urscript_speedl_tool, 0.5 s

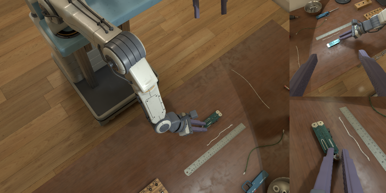R 244 914 271, 78 62 10, 13 0 -99, 15. L 213 562 546, 13 68 -72, -98 -4 -21, 80. Camera 944, 0 91 41, 100 0 0

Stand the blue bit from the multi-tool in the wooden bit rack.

speedl(in_tool([-0.002, 0.000, 0.002, 0.00, 0.00, 0.00]), a=5) # right
rq_move(218) # right
speedl(in_tool([0.000, 0.000, 0.000, 0.00, 0.00, 0.00]), a=5) # left
rq_move(0) # left
